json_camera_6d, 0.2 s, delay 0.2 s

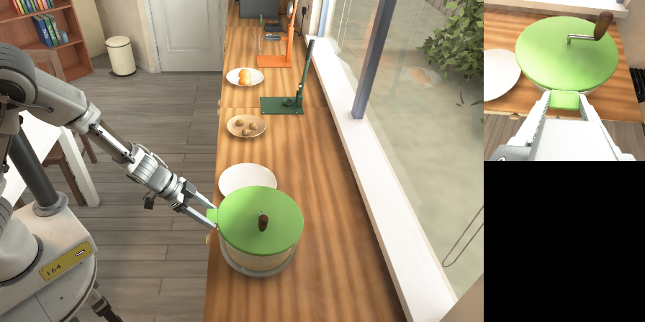R -84 153 933, 65 57 51, 1 66 -75, 50. Camera 1786, 0 -75 -66
{"arm": {"position": [-0.084, 0.153, 0.933], "rotation": [0.760, -0.489, -0.428, 0.006, 0.664, -0.748], "gripper": 0.050}}

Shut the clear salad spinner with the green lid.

{"arm": {"position": [-0.085, 0.166, 0.945], "rotation": [0.766, -0.484, -0.423, 0.006, 0.664, -0.748], "gripper": 0.068}}
